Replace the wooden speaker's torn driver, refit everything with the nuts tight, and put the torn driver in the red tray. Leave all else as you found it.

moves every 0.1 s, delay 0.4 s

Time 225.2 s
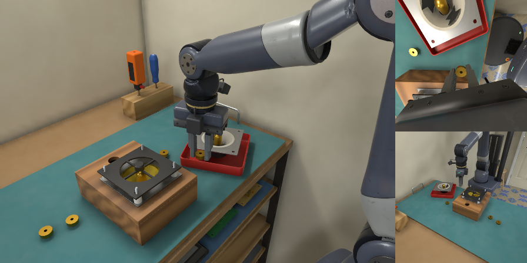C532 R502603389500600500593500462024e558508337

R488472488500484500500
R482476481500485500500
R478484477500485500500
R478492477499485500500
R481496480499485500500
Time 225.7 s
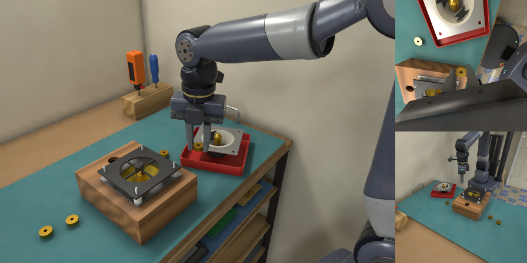C532 R499593386500600500599500483024e560507334

R485499485500484501500
R490501490500485501500
R496501495500491500500
hold
hold
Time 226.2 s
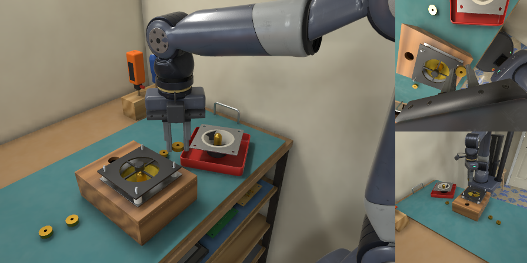C532 R488589375500600500599500512024e557508332

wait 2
R502506502
R502512504
R502514504
R501512502
R501508500
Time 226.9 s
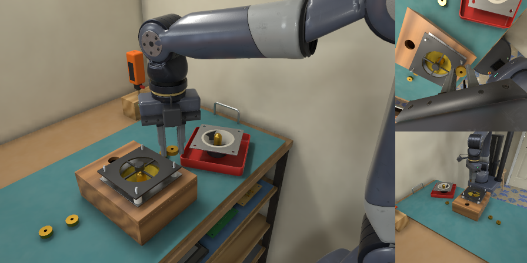C532 R487590374500600500598500520024e556508332

R501505500
R501505500
R501507500
R501506500
R501503500
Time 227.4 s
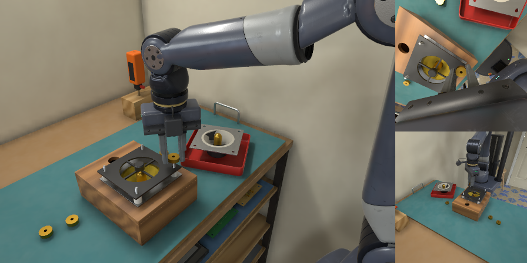C532 R487596375500600500598500520024e554508333

R500501500500500501500
hold
hold
R500501500500513500500
R500501501500528500500
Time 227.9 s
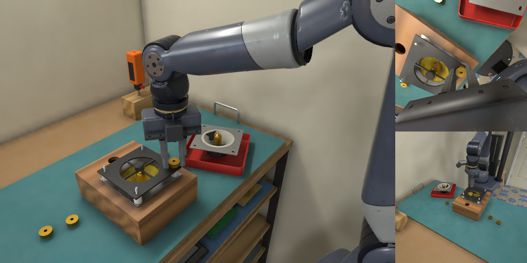C532 R487598375500600500598500520024e554509334

R501501501500541501500
R501501501500550500500
R501501501500554500500
R501501501500555500500
R501501502500555500500
R502501502501554499500
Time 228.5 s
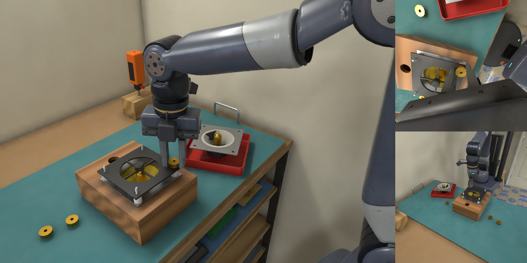C532 R487598375500600500594500465024e554509334

R502501502500556499500
R502501501500554500500
R503501501500555500500
R503501501500556499500
R503501501500555499500
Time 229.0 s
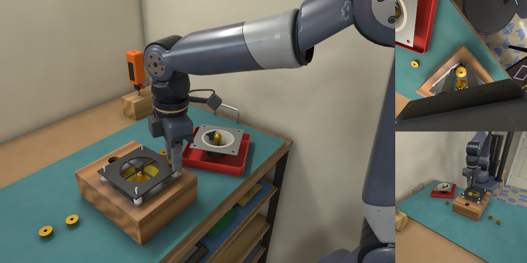C532 R487598375500600500520500402024e554509334

R503501501500555499500
R503501500500555499500
R503501500500556499500
R503501500500554499500
R503501500500555499500
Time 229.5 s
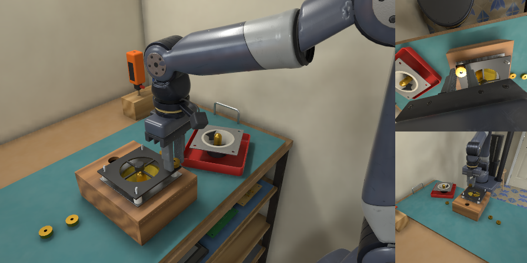C532 R487598375499600500428499431024e554508334

R503501500500555499500
R503501499500555499500
R503501499499555499500
R502501499499555499500
R502501499499554499500
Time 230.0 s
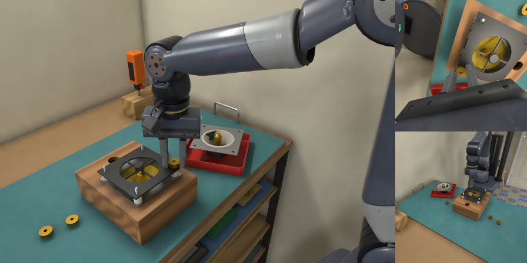C532 R487598375499600501406499535024e555508333

R502501499499555499500
R502501499499555499500
R501501499499553499500
R501501499499542499500
R501501499499529499515
